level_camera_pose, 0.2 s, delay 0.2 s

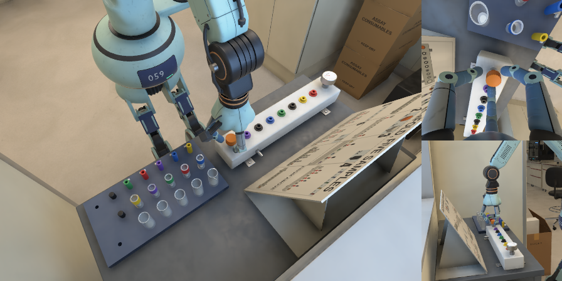R 25 523 347, 0 100 0, -34 0 94, 38, tips 0 -27 146, 24 13 146, -24 13 146. Base. Camera 592, -5 83 55, 100 5 0
R506631337500600500466500594038t500500500i500500500m500500500 B500500500

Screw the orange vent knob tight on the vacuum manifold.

R506631337500600500463500593033t500504500i496498500m504498500
